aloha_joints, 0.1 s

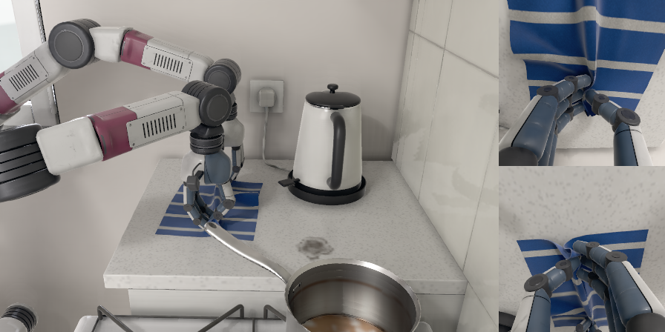R joints 135 -3 76 41 113 94 48, 743 -1 937, -1 0 -100, -99 10 1, 0, tips 0 -12 145, 23 -2 145, 0 5 148, -23 -2 145. L joints 156 -3 6 55 -3 -73 1, 764 179 937, 0 0 -100, -99 10 0, 1, tips 0 13 145, 23 3 145, 0 -5 148, -23 -1 146. Torso joints 69. Camera 843 -807 1416, -2 91 -41, 100 2 0
[2.719, -0.057, 0.107, 0.965, -0.045, -1.280, 0.023, 0.00, 0.000, 0.013, 0.145, 0.023, 0.003, 0.145, 0.000, -0.005, 0.148, -0.023, -0.001, 0.146, 2.348, -0.049, 1.333, 0.720, 1.968, 1.646, 0.846, 0.00, 0.000, -0.012, 0.145, 0.023, -0.002, 0.145, 0.000, 0.005, 0.148, -0.023, -0.002, 0.145, 0.069]

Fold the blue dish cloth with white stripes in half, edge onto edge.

[2.746, -0.058, 0.108, 0.933, -0.045, -1.317, 0.022, 0.00, 0.000, 0.006, 0.143, 0.023, 0.003, 0.145, 0.000, 0.002, 0.146, -0.023, -0.001, 0.146, 2.392, -0.045, 1.339, 0.728, 1.959, 1.648, 0.852, 0.00, 0.000, -0.006, 0.142, 0.023, -0.002, 0.145, 0.000, -0.001, 0.145, -0.023, -0.003, 0.145, 0.070]
